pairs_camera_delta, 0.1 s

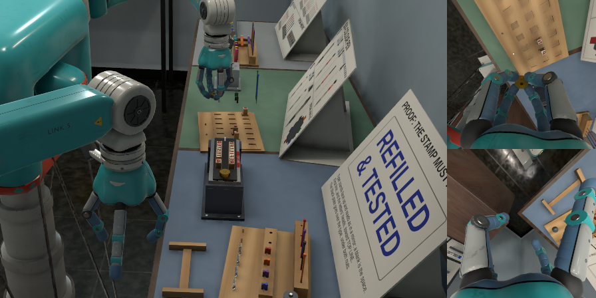R -142 126 781, -5 87 49, 100 4 2, 57, tips 0 -35 123, 96 0 109, 0 35 123, -95 0 110. L -24 -142 1347, -4 87 49, 93 -15 35, 17, tips 0 15 123, 15 0 123, 0 -15 123, -15 0 123. Base. Camera 678, 5 -87 -49

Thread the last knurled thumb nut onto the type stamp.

R: position x=+0 y=+0 z=+0 grip=+1 thumb thumb_x=+0 thumb_y=+0 thumb_z=+0 index index_x=+0 index_y=+0 index_z=+0 middle middle_x=+0 middle_y=+0 middle_z=+0 ring ring_x=-2 ring_y=+0 ring_z=-2 | L: position x=+12 y=+28 z=-48 rotation rx=+0.9 ry=-17.9 rz=-10.0 grip=-15 thumb thumb_x=+0 thumb_y=-8 thumb_z=-4 index index_x=-12 index_y=+0 index_z=-6 middle middle_x=+0 middle_y=+12 middle_z=-6 ring ring_x=+12 ring_y=+0 ring_z=-5 | base forward=+0 left=+0 turn_left=+0.0
